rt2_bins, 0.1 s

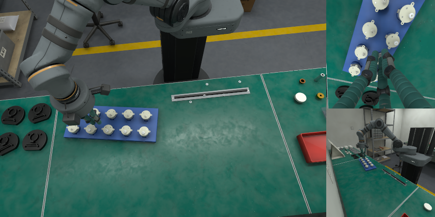R 475 -400 885, -1 1 -100, 54 84 0, 9. Base. Camera 754 -163 1528, -42 0 -91, 10 99 -4

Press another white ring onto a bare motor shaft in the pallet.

0 129 111 128 128 128 128 242 128 128 128
